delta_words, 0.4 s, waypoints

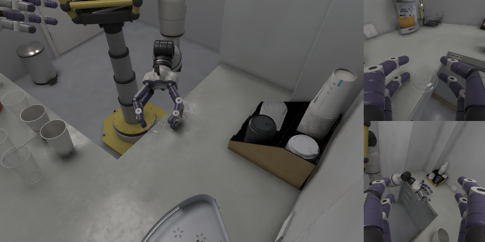R -468 388 803, 96 27 7, 17 -37 -91, 202, tips 29 -117 235, 29 116 235, -29 116 235, -29 -116 235. L -113 768 668, -7 37 -93, -99 5 9, 95, tips 29 61 235, 29 -60 235, -29 -60 235, -29 61 235. Camera 813, -1 76 66, 100 2 0

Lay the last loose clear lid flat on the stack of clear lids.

R right 0 L left 8 down 6 tipnear 1 tipright 8 open 1t500500500i500500500m500500500r500500500
